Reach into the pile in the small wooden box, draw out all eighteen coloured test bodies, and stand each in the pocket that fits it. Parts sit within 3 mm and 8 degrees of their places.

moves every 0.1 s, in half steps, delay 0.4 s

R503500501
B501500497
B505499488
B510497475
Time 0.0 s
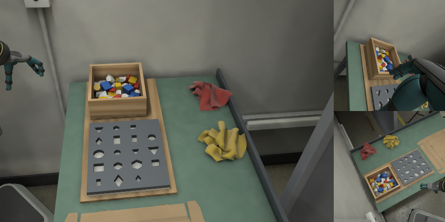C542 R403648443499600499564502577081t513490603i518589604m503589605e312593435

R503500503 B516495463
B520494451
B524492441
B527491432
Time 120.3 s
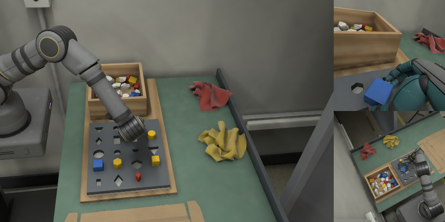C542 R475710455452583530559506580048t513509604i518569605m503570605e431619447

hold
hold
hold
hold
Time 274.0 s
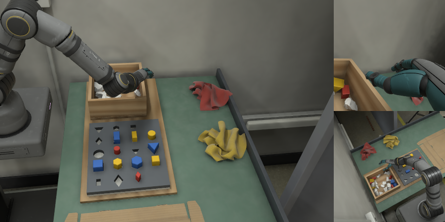C542 R482686493492585553574470560042t558548591i520604596m503601605e412601447

Rt491475512i493440523m500425501
Rt481464507i496433513m502421471
Rt474464498i499454502m502449461
Rt480473494
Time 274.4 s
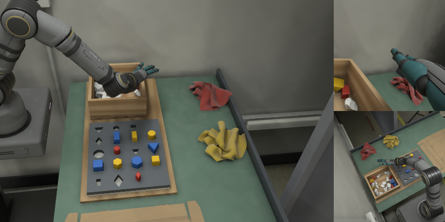C542 R482686493492585553574470560023t550586563i522618584m504624591e412601447

Rt487484495
Ri500497499m500499495
Rt499499499i500496499m500500496
Rt506505504i499510502m500500502
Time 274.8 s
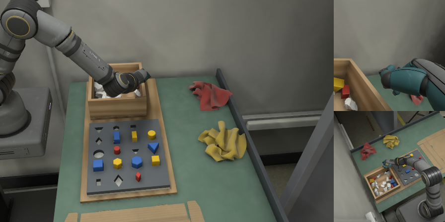C542 R482686493492585553574470560000t531554573i514550607m505539575e412601447

Rt517518506i500538501m499510526
Rt524530504i502563488m498547542
Rt523536496i508565475m499584522
Rt514533487i507542477m500578500
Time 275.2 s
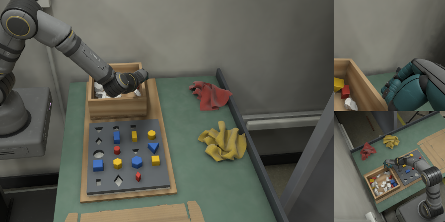C542 R482686493492585553574470560000t519539568i514543605m505537565e412601447

Rt503523487i507519486
Rt498512491i503505495m500518487
Rt497503499i502499500m500501500
Rt497493508i502491508m500459516
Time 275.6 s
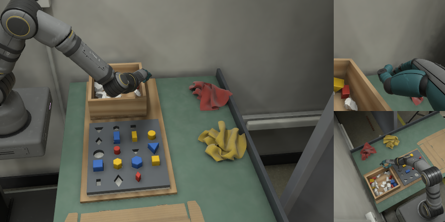C542 R482686493492585553574470560011t543565576i516599599m503577606e412601447

Rt492487513i502483513m500418500
Rt485482514i502479515m501418466
Rt484486509i501484510m502449451
Rt488490506i500490505
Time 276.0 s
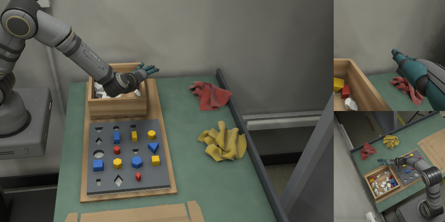C542 R482686493492585553574470560022t548587563i522617585m504625590e412601447

Rt494498499i500495502
Rt498498500m500500494
R500500500m500500496
R493502505495494498500t500498501
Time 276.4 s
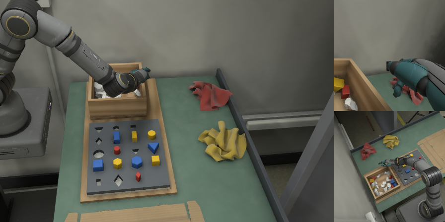C542 R482686493492585553574470560000t534571578i524597600m505535570e412601447

R485506512490486497500m500500498
R472508523483476494500
R463508531476470494500
R458510537473466491500
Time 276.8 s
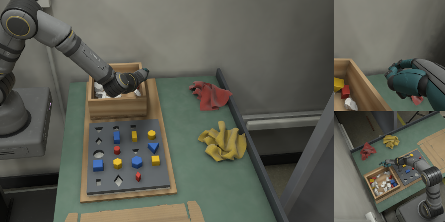C542 R482686493492585553574470560000t528567579i524593602m505534555e412601447

R455510538471464492500
R456512536471462492500
R456512536469462492500
R459516533471462492500
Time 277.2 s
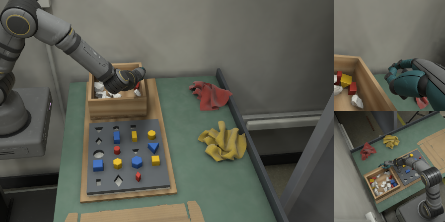C542 R479687496489588546567473569000t528566579i524593602m505534554e411600448

R463522533473464491500
R471532530480474493500
R481542529486484497500
R486550525493492498500
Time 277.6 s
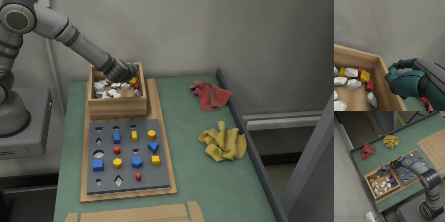C542 R471689501486595529551482584000t528566579i524592602m505534553e409599451

R491554521
R494556519
R496556517
R497550516
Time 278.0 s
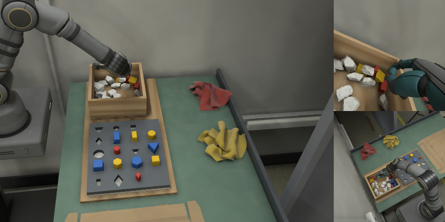C542 R466693506487598515537491593000t528566579i524592602m505534553e409600454

R496542512
R497528508
hold
hold
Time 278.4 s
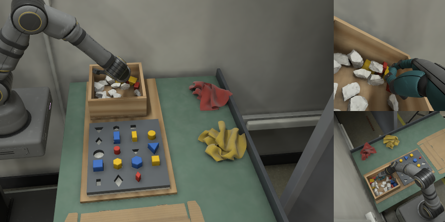C542 R465702509487598513535492593000t528566579i524592602m505534553e414603456

hold
hold
R501506504
R502514506
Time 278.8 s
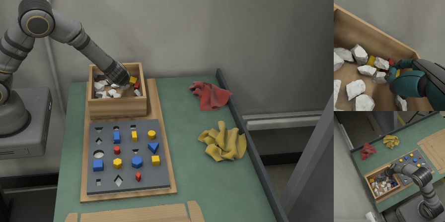C542 R465708511487598513535492593000t528566579i524592602m505534553e417606457

R502520510
R502520510
R504520509
R503520507
R502518506
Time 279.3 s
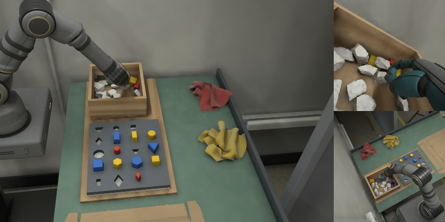C542 R465709511487598513535492593000t528566579i524592602m505534553e418606457

R501516504
hold
hold
hold
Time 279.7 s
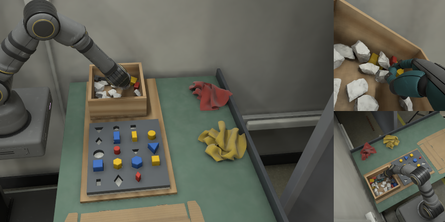C542 R465712513487598513535492593000t528566579i524593602m505534553e420608458

hold
R503502492
R506502487
R507502478498498501500i500499500e504502488
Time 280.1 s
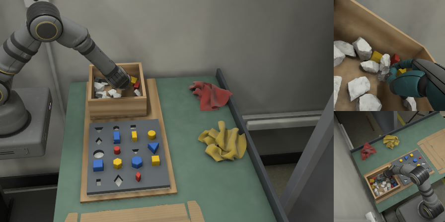C542 R465714513487598513535492593000t528566579i524593602m505534553e421609459

R507500474497496499500
R508498471493494498500
R510494470490490495500
R512494470487488494500
R511494468485488493500
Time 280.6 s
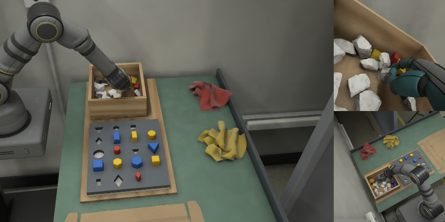C542 R466714512487598513535492593000t528566579i524593602m505534553e422610458

R512496470485488493500i500501500
R513494472485488495500
R509496479490490495500
R506496487i500499500
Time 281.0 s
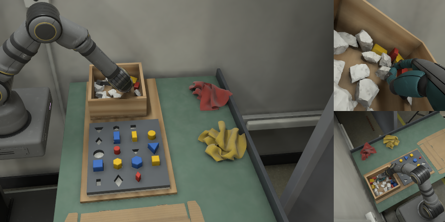C542 R467714508488599509532495595000t528566579i524592602m505534553e421609457

hold
hold
hold
R499488503
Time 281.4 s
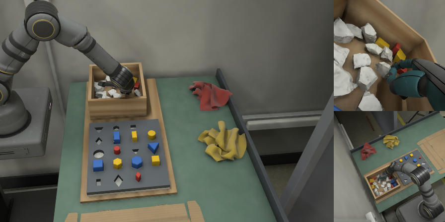C542 R469713503491600500525502597000t528566579i524593602m505534553e420608458

R500476506
R500466513504504499500
R501462521509510495500
R501464532516518492500
